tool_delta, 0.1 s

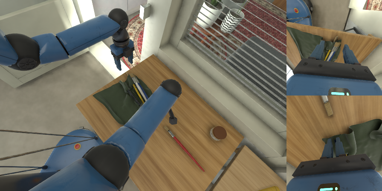R 134 654 233, 0 100 -1, -86 -1 -50, 14. L -36 585 453, 9 99 -11, 76 0 65, 60. Base. Camera 679, 9 90 43, 100 -9 0

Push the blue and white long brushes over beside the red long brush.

R500500500 L500500500500500500500
